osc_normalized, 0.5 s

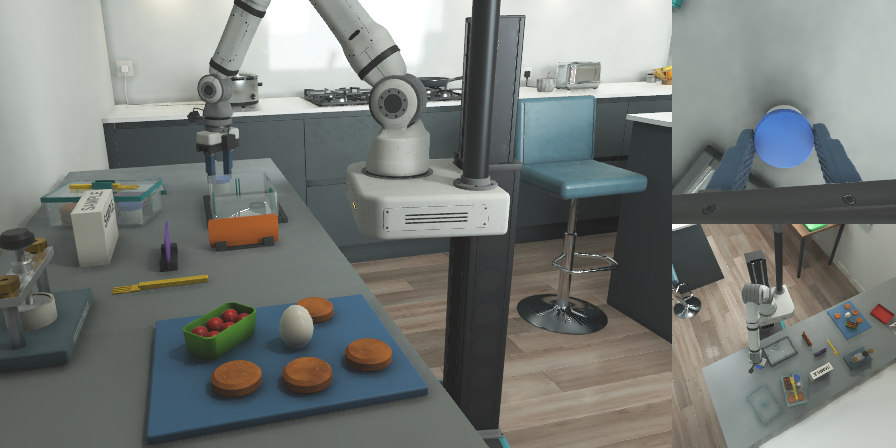R 489 -177 42, 4 -4 -100, -57 -82 1, 50. Base. Camera 291 1267 383, -7 -95 -32, -100 7 -2

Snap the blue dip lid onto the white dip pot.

[0.000, 0.000, -0.026, 0.000, 0.000, 0.000, 0.26, 0.000, 0.000, 0.000]
